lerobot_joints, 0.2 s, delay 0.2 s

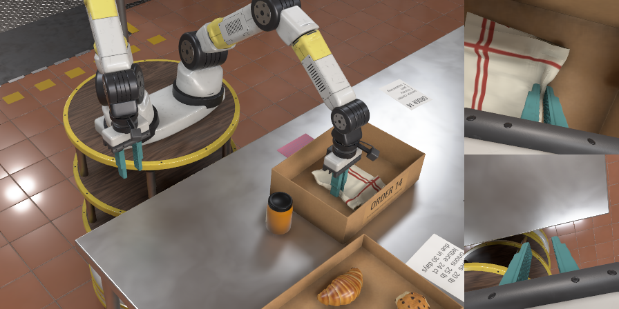R joints 43 -8 18 132 -7 52 -21, 354 -309 143, 0 0 -100, 0 -100 0, 36. L joints -7 43 -8 83 -5 55 8, 682 149 24, -1 0 -100, 7 -100 0, 9. Camera 1465 -942 1281, -57 50 -65, 65 76 1
{"right_j1.pos": 43.4, "right_j2.pos": -8.2, "right_j3.pos": 17.9, "right_j4.pos": 131.6, "right_j5.pos": -7.2, "right_j6.pos": 52.3, "right_j7.pos": -21.1, "right_grip.pos": 33, "left_j1.pos": -6.6, "left_j2.pos": 43.2, "left_j3.pos": -7.5, "left_j4.pos": 82.5, "left_j5.pos": -4.8, "left_j6.pos": 55.0, "left_j7.pos": 7.8, "left_grip.pos": 8}

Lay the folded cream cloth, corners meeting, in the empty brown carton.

{"right_j1.pos": 43.4, "right_j2.pos": -8.2, "right_j3.pos": 17.9, "right_j4.pos": 131.6, "right_j5.pos": -7.2, "right_j6.pos": 52.3, "right_j7.pos": -21.1, "right_grip.pos": 34, "left_j1.pos": -7.1, "left_j2.pos": 42.9, "left_j3.pos": -7.5, "left_j4.pos": 82.1, "left_j5.pos": -4.8, "left_j6.pos": 55.8, "left_j7.pos": 8.2, "left_grip.pos": 6}
